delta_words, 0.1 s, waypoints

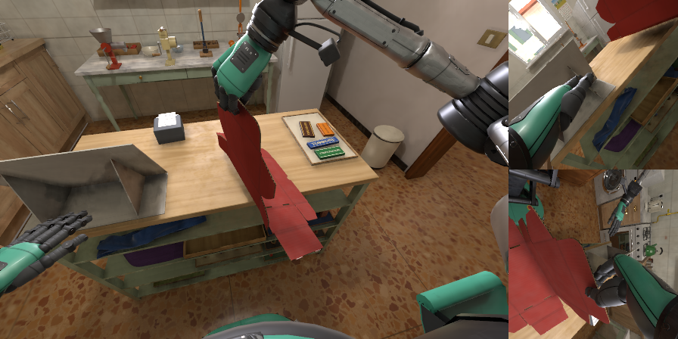R -33 214 397, -14 85 50, -71 27 -65, 0, tips 17 41 124, 19 55 125, 6 50 125, -12 45 121, -27 49 109. L -383 435 135, 4 96 28, -15 29 -95, 29, tips 55 -104 74, 27 -143 97, 4 -153 102, -17 -144 98, -40 -123 85. Base. Head -14 44. Camera 1395, 1 72 69, 100 -1 0

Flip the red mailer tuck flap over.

R right 1 down 1 away 1 cw 10t499525488i500485493m499491495r500499500l500500500 L right 0 tipaway 0 close 1t500500500i499501501m500500500r500500500l500500500 B500500500 E501500
